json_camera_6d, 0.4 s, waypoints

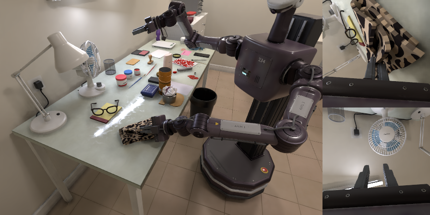R -149 -429 1022, -94 27 20, 0 60 -80, 30. L -85 104 840, -83 14 53, 16 99 0, 4. Camera 631, 1 -80 -60
{"right": {"position": [-0.149, -0.429, 1.022], "rotation": [0.333, 0.754, 0.566, -0.002, 0.601, -0.799], "gripper": 0.030}, "left": {"position": [-0.085, 0.104, 0.840], "rotation": [0.526, -0.085, 0.846, 0.163, 0.987, -0.002], "gripper": 0.004}}

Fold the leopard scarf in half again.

{"right": {"position": [-0.149, -0.429, 1.022], "rotation": [0.333, 0.754, 0.566, -0.002, 0.601, -0.799], "gripper": 0.030}, "left": {"position": [-0.081, 0.110, 0.831], "rotation": [0.521, -0.118, 0.845, 0.155, 0.987, 0.043], "gripper": 0.000}}
